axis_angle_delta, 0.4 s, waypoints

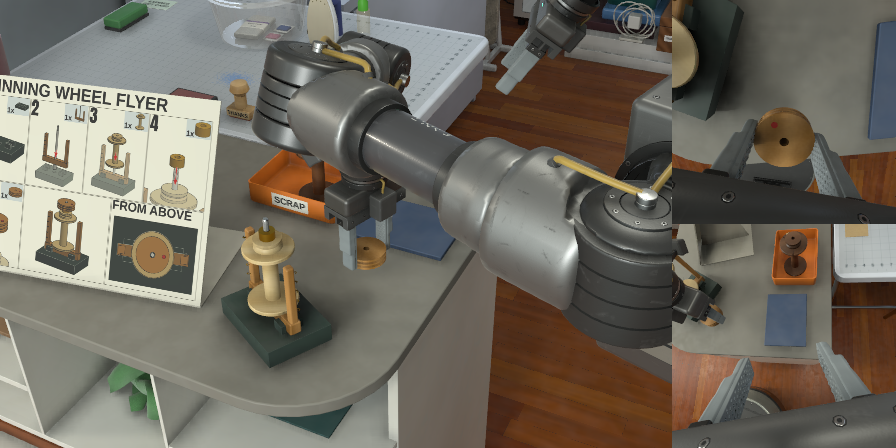R 508 -207 289, 47 28 -84, 50 -86 0, 66. L 560 40 90, 1 0 -100, -6 -100 0, 54. Camera -179 813 898, 59 -57 -58, -72 -70 -4

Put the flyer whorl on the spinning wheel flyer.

right position: 0.0 0.0 0.0
left position: 1.2 2.7 11.9; rotation: 0.02 0.01 1.00 4.4; gripper: 4.4
